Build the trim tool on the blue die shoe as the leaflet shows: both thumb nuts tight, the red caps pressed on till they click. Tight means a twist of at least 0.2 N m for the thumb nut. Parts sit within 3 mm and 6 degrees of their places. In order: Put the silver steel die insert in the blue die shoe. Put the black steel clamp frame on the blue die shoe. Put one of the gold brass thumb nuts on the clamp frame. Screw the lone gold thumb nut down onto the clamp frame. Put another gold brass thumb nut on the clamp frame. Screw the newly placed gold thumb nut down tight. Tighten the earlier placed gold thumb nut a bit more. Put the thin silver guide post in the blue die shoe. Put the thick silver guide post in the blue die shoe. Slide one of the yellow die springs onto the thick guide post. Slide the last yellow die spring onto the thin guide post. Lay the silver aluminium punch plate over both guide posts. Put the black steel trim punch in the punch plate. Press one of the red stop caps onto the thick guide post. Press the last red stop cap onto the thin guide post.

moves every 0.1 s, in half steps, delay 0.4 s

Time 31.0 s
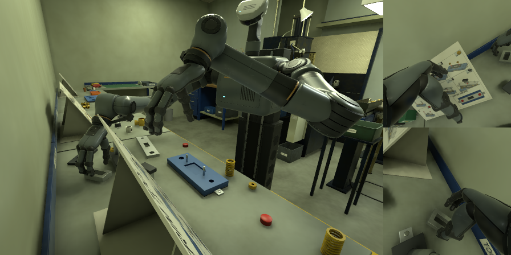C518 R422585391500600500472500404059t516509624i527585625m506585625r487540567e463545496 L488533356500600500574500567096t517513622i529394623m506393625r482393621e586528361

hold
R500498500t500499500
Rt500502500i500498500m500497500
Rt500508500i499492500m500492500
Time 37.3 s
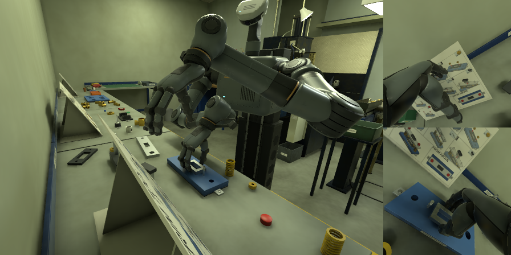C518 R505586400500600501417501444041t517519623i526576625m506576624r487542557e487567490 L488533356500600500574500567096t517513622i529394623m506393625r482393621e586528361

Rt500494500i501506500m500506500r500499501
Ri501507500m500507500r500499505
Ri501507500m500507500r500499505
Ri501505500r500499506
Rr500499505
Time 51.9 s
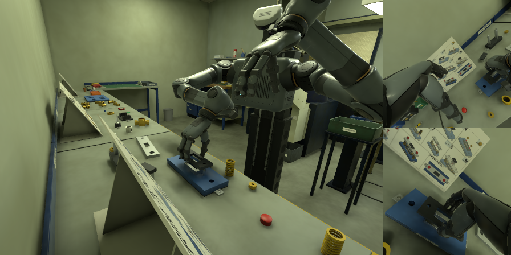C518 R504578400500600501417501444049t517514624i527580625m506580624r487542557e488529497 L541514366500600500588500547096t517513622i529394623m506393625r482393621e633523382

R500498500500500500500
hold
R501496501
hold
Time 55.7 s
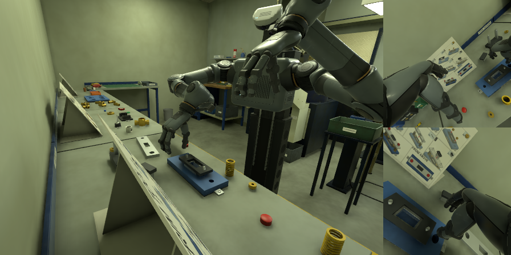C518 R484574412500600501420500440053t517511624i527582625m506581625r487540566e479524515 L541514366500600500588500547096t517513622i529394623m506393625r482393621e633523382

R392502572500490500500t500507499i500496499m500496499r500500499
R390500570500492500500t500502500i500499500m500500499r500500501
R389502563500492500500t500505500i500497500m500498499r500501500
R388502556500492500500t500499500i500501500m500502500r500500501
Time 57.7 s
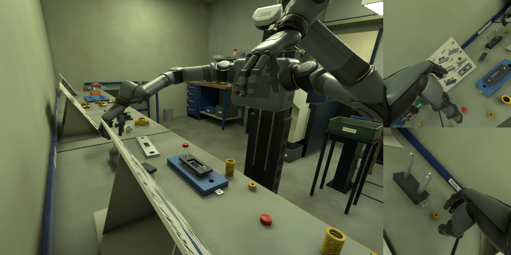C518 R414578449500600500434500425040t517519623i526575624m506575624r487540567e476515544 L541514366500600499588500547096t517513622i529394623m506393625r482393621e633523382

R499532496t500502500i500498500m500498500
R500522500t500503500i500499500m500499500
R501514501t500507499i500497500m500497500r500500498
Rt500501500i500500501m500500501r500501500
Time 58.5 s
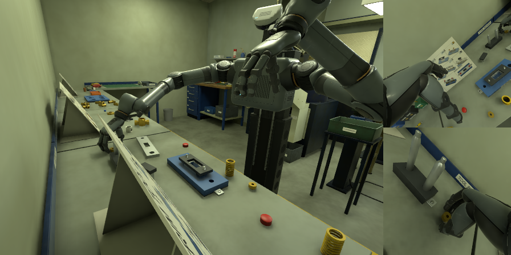C518 R414592444500600500434500425034t517523623i526573624m506573624r487540566e477522536 L541514366500600499588500547096t517513622i529394623m506393625r482393621e633523382

Rt500508498i500495499m500495499r500500497
Rt500506499i500496500m500495500
Rt500506499m500495499r500500497
Rt500507499i500496500m500495499r500500497
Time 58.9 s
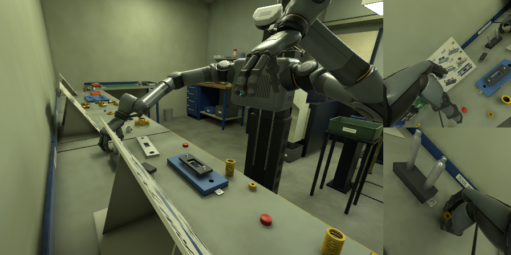C518 R414592444500600500434500425021t518530622i525568624m506569623r487540563e477522536 L541514366500600499588500547096t517513622i529394623m506393625r482393621e633523382

Rt501508498i500495499m500494499
Rt501509498r500501498
Ri500495499
Rt501510498m500494498r500501499
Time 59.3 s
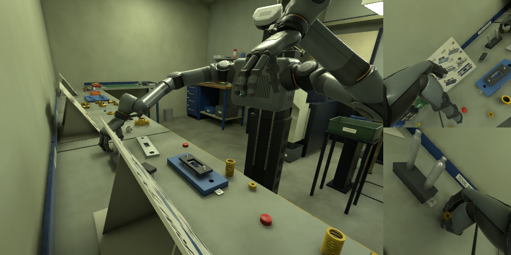C518 R414592444500600500434500425019t517531622i525566624m506567624r487540560e477522536 L541514366500600499588500547096t517513622i529394623m506393625r482393621e633523382

Rr500501499
hold
hold
R500502500
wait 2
R501494501
R506486500
R518476499
R535468497
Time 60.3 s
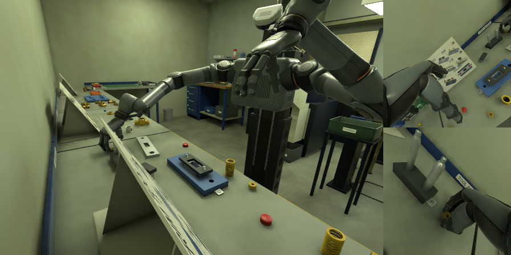C518 R414592444500600500434500425018t517532623i525566624m506566624r487542557e477522536 L541514366500600499588500547096t517513622i529394623m506393625r482393621e633523382

R561468495
R582472491501502499500
R595478485
R601482476e501496513
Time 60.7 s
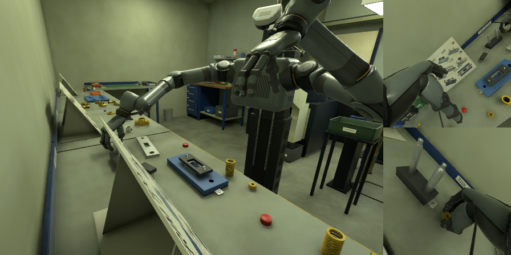C518 R417589443500600500434500425018t517532623i525566624m506566624r487542557e476521538 L541514366500600500588500547096t517513622i529394623m506393625r482393621e633523382

R603486466e499500496
R602486459e498504483
R600484455e498508474
R599486454e498512466
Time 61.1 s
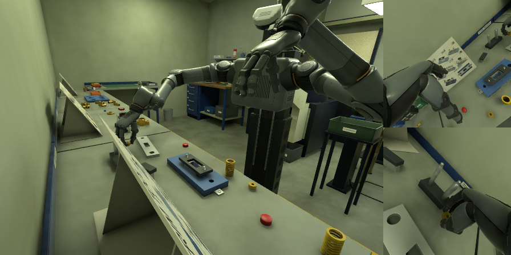C518 R435583441500600500433500426018t517532623i525566624m506566624r487542557e477519544 L541514366500600500588500547096t517513622i529394623m506393625r482393621e633523382

R599486454e499514458
R599486454e500516450
R598484452500498500500e503516445
R598486452e506516439
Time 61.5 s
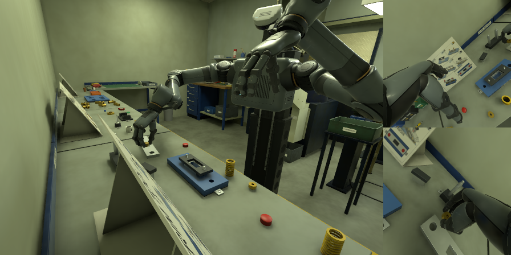C518 R457579432500600500433500426018t517532623i525566624m506566624r487542557e477520542 L541514366500600500588500547096t517513622i529394623m506393625r482393621e633523382

R595488455e509514434
R588492459e510514438
R570496467e512512448
R550502478
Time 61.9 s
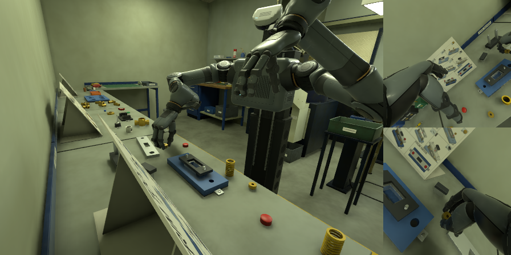C518 R478576421500600500434500425018t517532623i525566624m506566624r487542557e477523531 L541514366500600499588500547096t517513622i529394623m506393625r482393621e633523382

R526504487
R511506495
hold
hold
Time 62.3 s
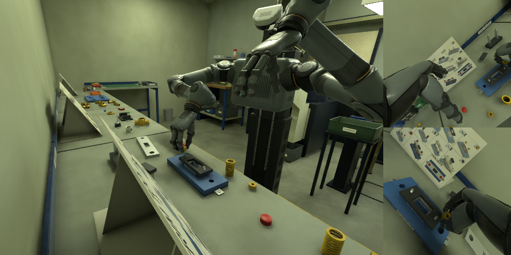C518 R495575413500600500434500425018t517532623i525566624m506566624r487542557e479526518 L541514366500600500588500547096t517513622i529394623m506393625r482393621e633523382

hold
hold
hold
R500502500
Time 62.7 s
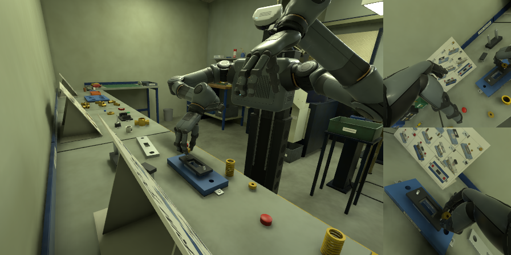C518 R498576412500600500434500425018t517532623i525566624m506566624r487542557e480527515 L541514366500600499588500547096t517513622i529394623m506393625r482393621e633523382

R500504500
R500506500
R499510501
R499512501
R500514500
R500512500
R500508500
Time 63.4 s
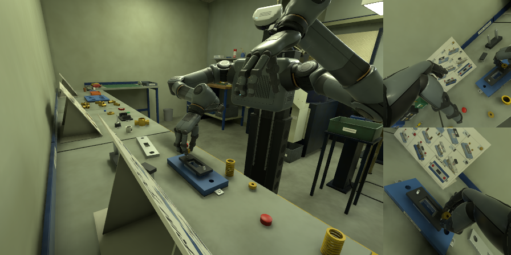C518 R498577412500600500434500425018t517532623i525566624m506566624r487542557e480528515 L541514366500600500588500547096t517513622i529394623m506393625r482393621e633523382

hold
hold
hold
Rt501505499i500498500m500497499
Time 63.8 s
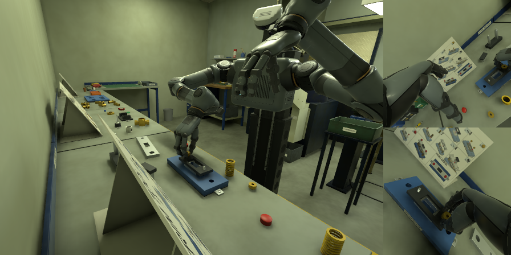C518 R498580412500600500434500425018t518532623i525566625m506566624r487542557e480529516 L541514366500600500588500547096t517513622i529394623m506393625r482393621e633523382

Rt500501500i500501500m500500501
Rt500499500m500501500
Rt500498500i500502500m500502500
Rt500498500i500502500m500502500
Rt500497500i500503500m500503500
R500500500t500496500i500503500m500503500
Rt500495500m500501500r500499503
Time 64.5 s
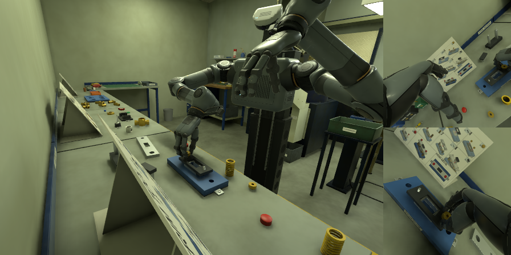C518 R498580412500600500434500425020t518530623i525567625m506567625r487542557e480529516 L541514366500600499588500547096t517513622i529394623m506393625r482393621e633523382

Rm500501500r500499505
Rt499497500r500499505
Rr500499506
Rr500499505
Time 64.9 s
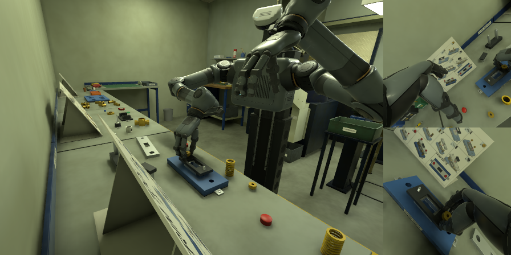C518 R497580412500600500434500425026t518527623i526570625m506570625r487542557e480529516 L541514366500600500588500547096t517513622i529394623m506393625r482393621e633523382

hold
Rr500500502
hold
hold
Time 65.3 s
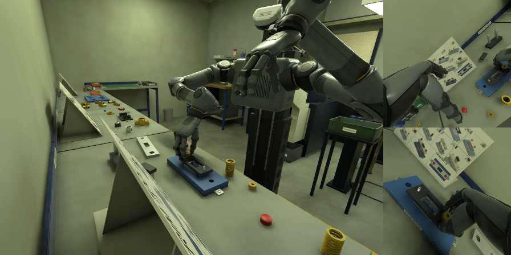C518 R497580412500600500434500425031t517523623i526571625m506571625r487541563e480529516 L541514366500600499588500547096t517513622i529394623m506393625r482393621e633523382

R492496524
R483494543
R466496537
R459500514
R471500478e499488484
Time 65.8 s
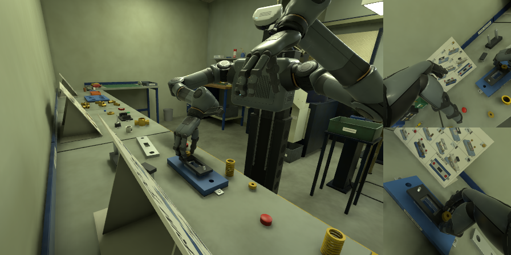C518 R497580412500600500434500425032t517523623i526571625m506571625r487540567e480529516 L541514366500600500588500547096t517513622i529394623m506393625r482393621e633523382

R497500450
R530500439
R555500445
R569496465t505503500
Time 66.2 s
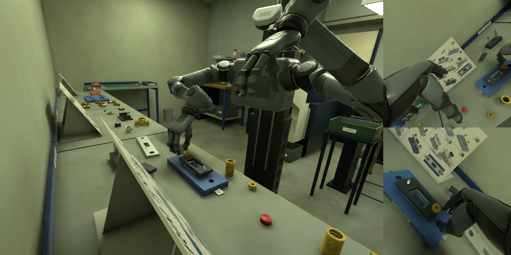C518 R490580418500600500434500425032t517523623i526571625m506571625r487540567e479528523 L541514367500600499588500547096t517513622i529394623m506393625r482393621e633523382

R561496489t508510500
R533502521500500500500t503504500
R500502544t500501500e486496538
R464500558e478488562
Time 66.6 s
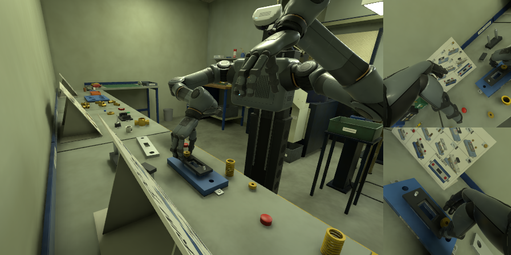C518 R497580407500600500434500425038t513516624i526571625m506571625r487540567e481528512 L541514367500600499589500546096t517513622i529394623m506393625r482393621e633523382

R442500557e479486569
R436502543m500491498 L497498503
R443502521 L498498504
R469498482m500499500
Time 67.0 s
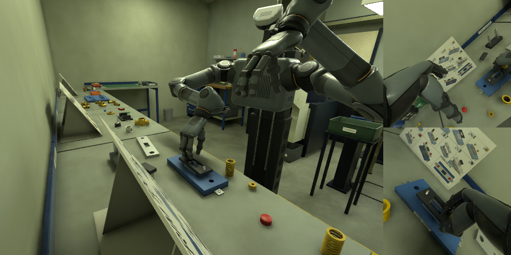C518 R503579411500600499434499424034t517523624i526571625m506577626r487540567e481530512 L541514366500600500588500547096t517513622i529394623m506393625r482393621e633523382

R497500450
R533500436m500501500 L503502494
R556500442
R569498465e517506448
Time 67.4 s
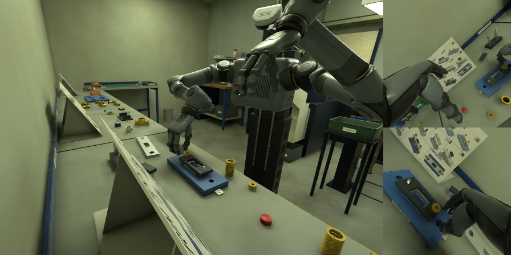C518 R490580418500600500434500425031t517523624i526571625m506570624r487540567e478527524 L541514367500600499589500547096t517513622i529394623m506393625r482393621e633523382

R561496489t508510500
R532500519t502504500 L503502497
R500500544t500501500 L500500500
R464500558
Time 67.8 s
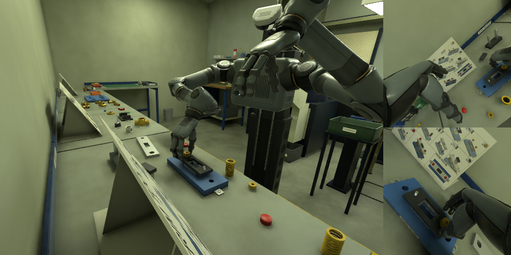C518 R497580407501600500434501425038t513516624i526571625m506571624r487540567e481529512 L541514367500600499589500546096t517513622i529394623m506393625r482393621e633523382

R442500558
R436504543m500491499e484482556 L497498506
R444504519i499493499 L497498506
R469500482m500499500
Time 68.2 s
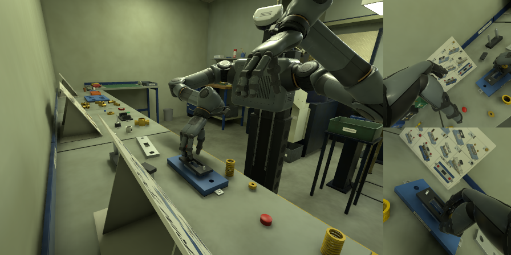C518 R503580410500600500434500425032t517523624i526571625m506572625r487540567e481530512 L542515366500600500588500547096t517513622i529394623m506393625r482393621e633523382

R497500450
R533498436m500501500 L503502494
R557500444
R568498467
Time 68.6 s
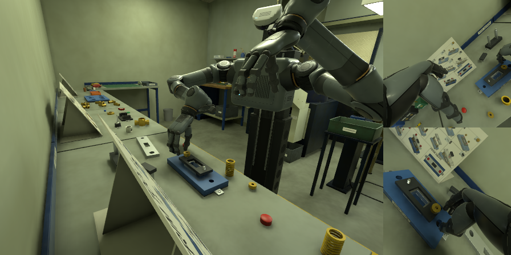C518 R490580418500600500434500425031t517523624i526571625m506570625r487540567e478527523 L541514367500600499589500547096t517513622i529394623m506393625r482393621e633523382

R561496489t508510500e511504471
R533502518t503504500 L503500497
R500500544t500501500 L500500500
R464500558
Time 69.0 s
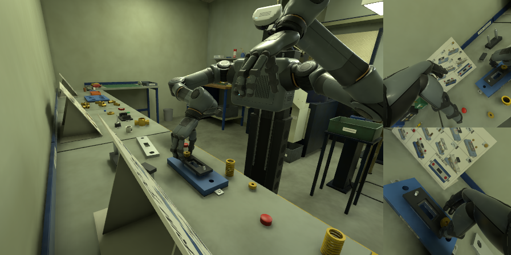C518 R497580407501600500434501425038t513517624i526571625m506571625r487540567e481529512 L541514367500600499589500546096t517513622i529394623m506393625r482393621e633523382

R442500558
R436502543m500491498 L497498506
R443502521e490484531
R468500483m500499500e499488490
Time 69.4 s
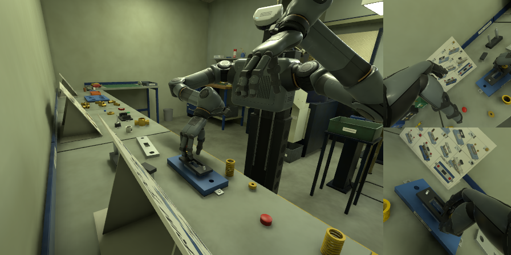C518 R503580411500600499434500424034t517523624i526571625m506577626r487540567e481530512 L541514366500600500588500547096t517513622i529394623m506393625r482393621e633523382

R497500450
R533500436m500501500 L503502494
R556500442 L503502494
R568498467
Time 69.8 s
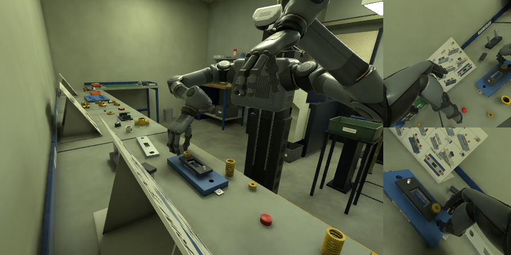C518 R490580418500600500434500425031t517523624i526571625m506570624r487540567e478527523 L541514367500600499589500547096t517513622i529394623m506393625r482393621e633523382

R563496488t508510499
R533502518t503504499 L503500497
R500502544t501501500e485492536 L499500501
R464500558e477486560 L497498506
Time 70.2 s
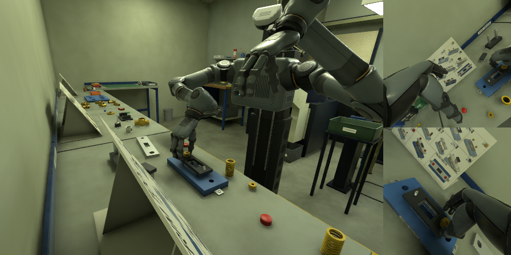C518 R497580407500600500434501425038t513516624i526571625m506571625r487540567e481529512 L541514367500600499589500546096t517513622i529394623m506393625r482393621e633523382

R442498558t499499500
R436502543m500491498 L498498504
R444502525m500496499 L498498504
R466498507m500499500
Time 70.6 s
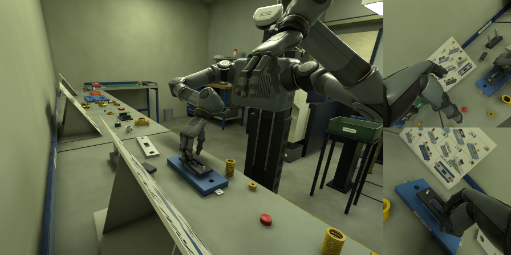C518 R503580411500600499434499424034t518523623i526571625m506576626r487540567e481529512 L541514366500600500588500547096t517513622i529394623m506393625r482393621e633523382

hold
R502500496m500501500 L503502497
L503500497
hold
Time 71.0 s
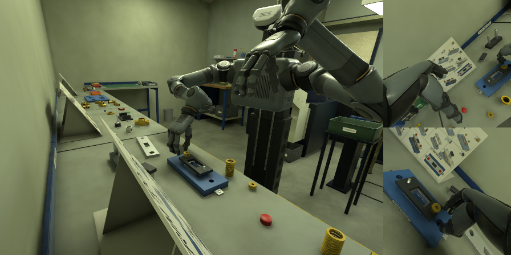C518 R491580418500600500434500425032t517522623i526571625m506570624r487540567e478527524 L541514367500600499588500547096t517513622i529394623m506393625r482393621e633523382

hold
R505500473
R512500445 L500500500
R533500436
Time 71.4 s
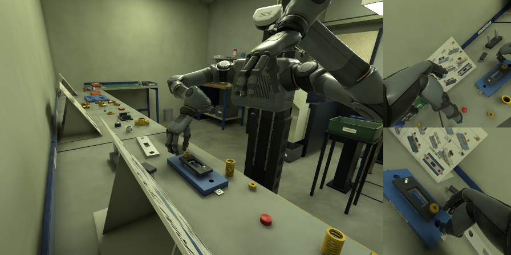C518 R490580418500600500434500425032t517522623i526571625m506571624r487540567e478527524 L541514366500600500588500547096t517513622i529394623m506393625r482393621e633523382

R555500445e520504434
R569498465t505504500
R560498488t507510500
R530502521t502504500
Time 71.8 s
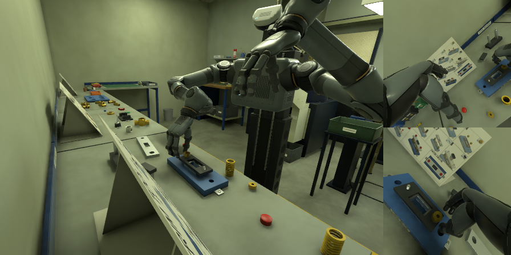C518 R491580411500600500434500425033t516522623i526571625m506571624r487540567e479528518 L541514366500600499588500547096t517513622i529394623m506393625r482393621e633523382

R499500545t500501500
R466500560
R444500558e478484567 L497498506
R435504542m500491498
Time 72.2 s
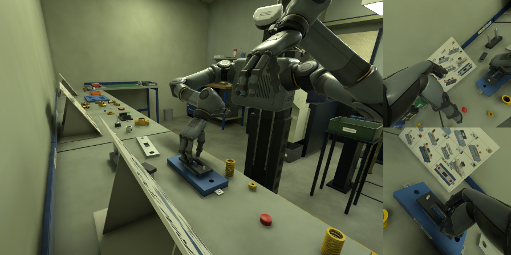C518 R504580405500600500434500425032t517522623i526571625m506571624r487540567e483529508 L541514366500600500588500547096t517513622i529394623m506393625r482393621e633523382

R441502519 L498498504
R468498483m500499500
R499500452
R533500436 L503502494
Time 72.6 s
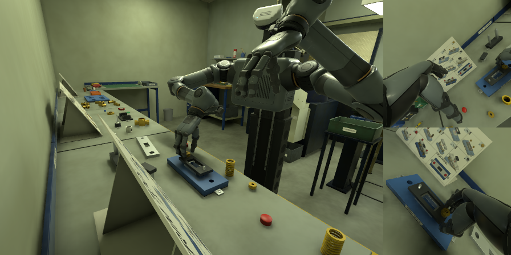C518 R496580416500600500434500425036t517523623i526577625m506573625r487540567e479528519 L541514366500600500588500547096t517513622i529394623m506393625r482393621e633523382

R557500441
R569498465e517506451
R561498489t508511500 L504500499
R532500519t502504500
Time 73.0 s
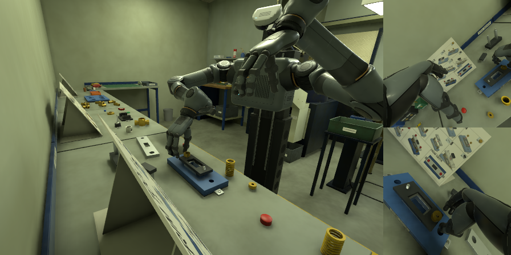C518 R491580411500600500434500425032t516522623i526571625m506571624r487540567e479528519 L540514367500600499589500546096t517513622i529394623m506393625r482393621e633523382

R499500545t500501500 L499500501
R464500558t499499500
R443500556
R435504544m500492498e483480555 L497498503
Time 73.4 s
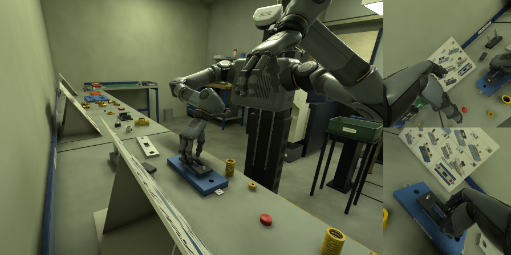C518 R504580406500600500434500425031t517523624i526571625m506571624r487540567e483529508 L541514366500600500588500547096t517513622i529394623m506393625r482393621e633523382

R443502521m500495499e491484528
R468498483m500499500e500496489 L498498504
R497500450e508502456
R533500436 L504502496
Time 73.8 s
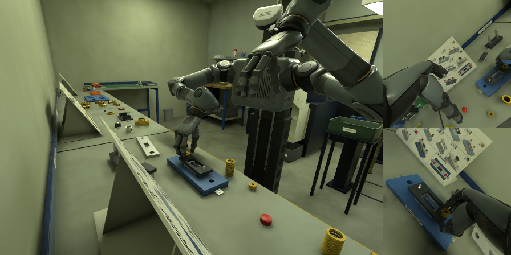C518 R496580416500600500434500425036t517523624i526577625m506573625r487540567e480529519 L541515366500600500588500547096t517513622i529394623m506393625r482393621e634523382

R557500441
R569498465t505504500
R563498485t507511500 L503500497
R537500498t502504500
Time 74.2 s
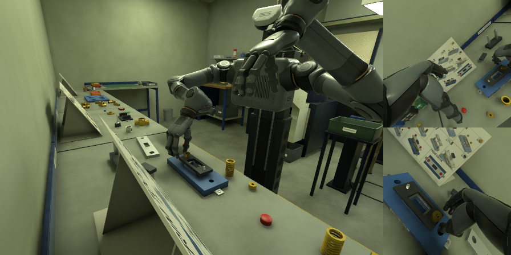C518 R491580411500600500434500425032t516522624i526571625m506571624r487540567e479527518 L540514367500600499589500547096t517513622i529394623m506393625r482393621e633523382

R510500502t500501500 L499500501
L497498503
hold
Rt500499500
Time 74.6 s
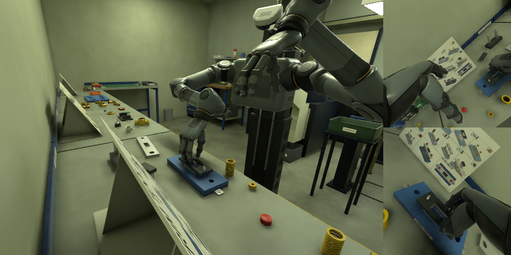C518 R504580405500600500434500425031t517523624i526571625m506571624r487540567e483530508 L541514366500600500588500547096t517513622i529394623m506393625r482393621e633523382

R500500500 L500500500
hold
hold
R500500500
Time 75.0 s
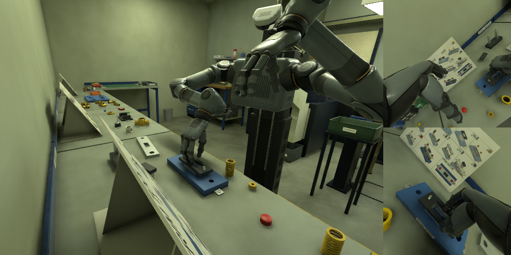C518 R504580405500600500434500425031t517523624i526571625m506571624r487540567e483530507 L541514366500600499588500547096t517513622i529394623m506393625r482393621e633523382

hold
hold
hold
hold
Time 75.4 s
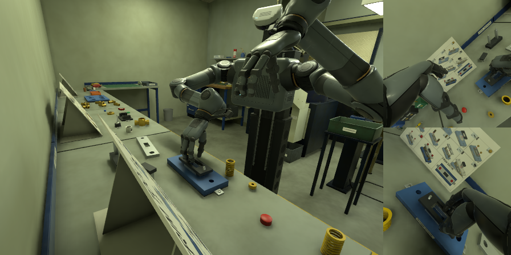C518 R504580405500600500434500425032t517522624i526571625m506571624r487540567e483530507 L541514366500600499588500547096t517513622i529394623m506393625r482393621e633523382

Lr501508501
Lr503537497
Lr505562472
Lr504555453
Lr501527452
hold
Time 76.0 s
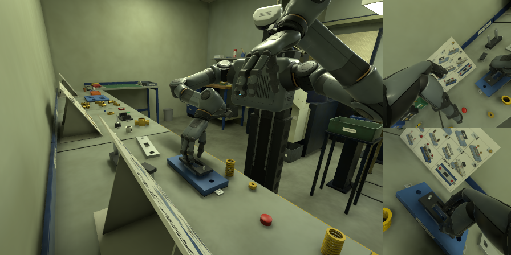C518 R504580405500600500434500425032t517522624i526571625m506571624r487540567e483530507 L541514366500600499588500547096t517513622i529394623m506393625r483399622e633523382

hold
Lr500500497
R499494501 L503506500
R491486505500498500500 L506514503500502500500r500500499
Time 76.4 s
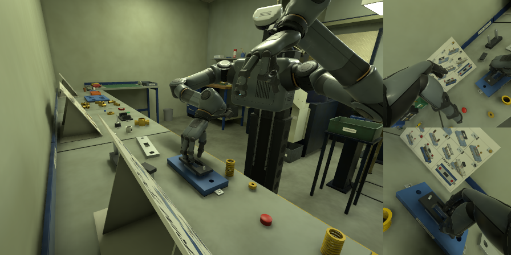C518 R504580405500600500434500425032t517522624i526571625m506571624r487540567e483530507 L541514366500600499588500547096t517513622i529394623m506393625r487460573e633523382

R478476515500496500500 L508530506500506500500t500495502i499505501m500506500
R465462527500496500500e479472536 L512548510500510500500t500489502i499511501m500511500
R449452542500494500500e473462556 L517568515500514500500t500489502i499511501m500512500
R437446559500492500500 L521584516500518500500t500490500i499512500m500512500
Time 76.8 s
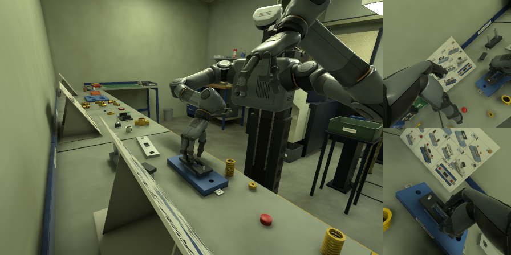C518 R504580405500600500434500425032t517522624i526571625m506571624r487540567e483530507 L541515366500600499589500546096t517513622i529394623m506393625r487460567e633523382

R430446571500490500500 L522594518501520499500t500490500i499512500m500512500
R430448580500490500500 L523596519501518499500t500490500i499511500m500512500
R429450583500492500500 L525598518500518500500t500488500i499511500m500512500
R431452584503492500500e501444603 L525596518500520500500t500489500i499510500m500511500
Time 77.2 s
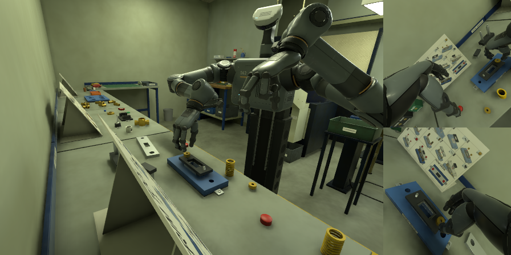C518 R495571412500600500437500422032t517522624i526571625m506571624r487540567e479525515 L544527368500600499592500539081t517502624i528406625m506405625r487460567e640529385

R437456579503492500500e508444591 L525596518501520499500t500491500i500505500m500505500
R444460566500494500500e513450578 L524596516500518500500t500499500
R457472551500496500500 L522590515500516500500t501487498i499508499m500508498r500500498
R471480533 L518576513500516500500t500498500i500501500m500502500r500500499
